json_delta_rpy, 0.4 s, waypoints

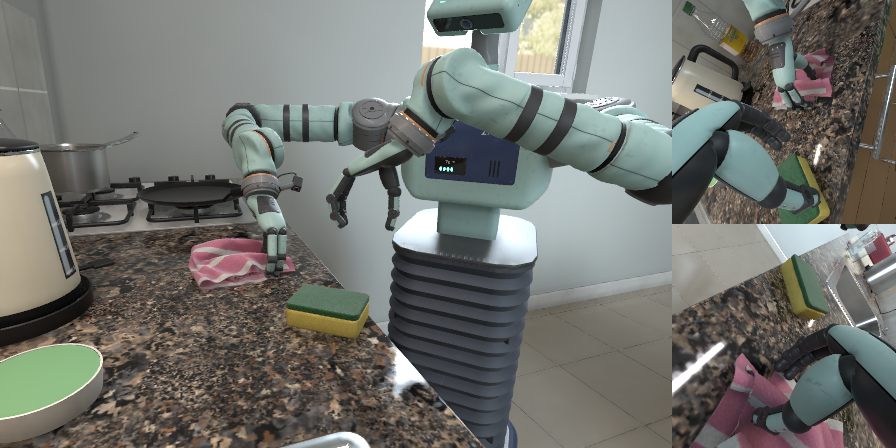R 490 -254 14, 8 -7 -99, 69 73 0, 40, tips 12 11 104, 18 62 105, 3 64 105. L 503 -84 118, 7 1 -100, -20 98 0, 52, tips 13 -7 105, 17 -71 105, 4 -72 105. Camera 1005 99 266, -87 -40 -28, -42 91 2

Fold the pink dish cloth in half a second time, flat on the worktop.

{"right": {"position": {"x": 1.3, "y": -0.8, "z": 6.7}, "rotation": {"roll": 1.1, "pitch": 0.2, "yaw": 0.0}, "grip": 0.44, "thumb": {"thumb_x": 0.2, "thumb_y": 4.6, "thumb_z": 0.6}, "index": {"index_x": 0.0, "index_y": 1.0, "index_z": 0.6}, "middle": {"middle_x": 0.0, "middle_y": -0.6, "middle_z": 0.8}}, "left": {"position": {"x": 0.9, "y": 0.5, "z": -0.9}, "grip": 0.64, "thumb": {"thumb_x": 0.0, "thumb_y": 0.5, "thumb_z": -0.1}, "index": {"index_x": 0.0, "index_y": 0.7, "index_z": 0.0}, "middle": {"middle_x": 0.0, "middle_y": 0.3, "middle_z": 0.0}}}
